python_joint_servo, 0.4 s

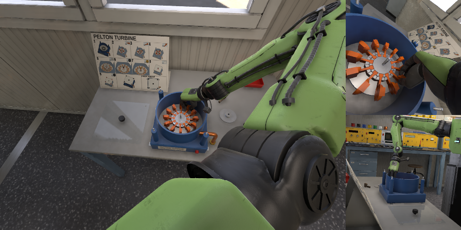R joints -51 105 119 -20 82, 396 -358 105, 5 -12 -99, 92 40 0, 7, tips 15 36 124, 24 58 125, 6 57 125, -10 44 55. Torso joints 689. Base. Head -37 57. Camera 104 -42 691, 43 -33 -84, -61 -80 0
arm.servo_j([-0.895, 1.828, 2.072, -0.345, 1.426])
arm.gripper.move(0.007)
arm.move_thumb(0.015, 0.036, 0.124)
arm.move_index(0.024, 0.058, 0.125)
arm.move_middle(0.006, 0.057, 0.125)
arm.move_ring(-0.010, 0.044, 0.055)
torso.move(0.689)
base.move(0.000, 0.000, 0.000)
head.move(-0.651, 1.001)

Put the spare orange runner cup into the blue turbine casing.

arm.servo_j([-0.896, 1.824, 2.071, -0.345, 1.422])
arm.gripper.move(0.000)
arm.move_thumb(0.017, 0.051, 0.119)
arm.move_index(0.022, 0.051, 0.122)
arm.move_middle(0.006, 0.050, 0.122)
torso.move(0.695)
